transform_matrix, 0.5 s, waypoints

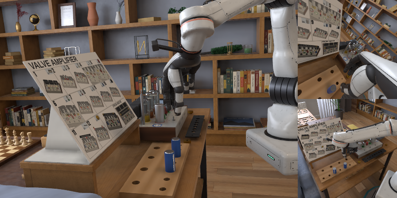R 521 104 957, 4 -1 -100, 10 -100 1, 39, tips 21 36 177, 34 97 178, 9 97 178, -14 57 94, -30 55 85. Base. Camera 700 1028 1178, -10 -98 -20, -99 12 -6
matrix: 0.995 0.095 0.038 0.521 0.096 -0.995 -0.009 0.104 0.037 0.012 -0.999 0.957; gripper: 0.039; thumb: 0.021 0.036 0.177; index: 0.034 0.097 0.178; middle: 0.009 0.097 0.178; ring: -0.014 0.057 0.094; little: -0.030 0.055 0.085
base: 0.000 0.000 0.000

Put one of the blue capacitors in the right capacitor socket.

matrix: 0.994 0.101 0.040 0.567 0.101 -0.995 0.005 0.230 0.041 -0.001 -0.999 0.890; little: -0.030 0.056 0.084
